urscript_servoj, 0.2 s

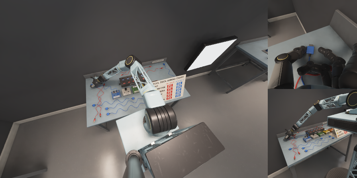R joints 10 92 50 74 32 -2 -17, 880 420 874, 40 65 -64, 84 -55 -4, 40, tips 0 -33 176, 30 126 155, 0 30 178, -30 -25 119. Torso joints 741. Camera 4 176 1878, 49 -21 -85, -40 -92 0
servoj([0.1804, 1.6026, 0.8648, 1.2971, 0.5612, -0.0317, -0.3004])
rq_move(188)
set_thumb([0.000, -0.033, 0.176])
set_index([0.030, 0.126, 0.155])
set_middle([0.000, 0.030, 0.178])
set_ring([-0.030, -0.025, 0.119])
set_torso([0.741])

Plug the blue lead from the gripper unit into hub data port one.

servoj([0.1746, 1.5881, 0.8564, 1.3063, 0.5722, -0.0430, -0.2902])
rq_move(189)
set_thumb([0.000, -0.033, 0.177])
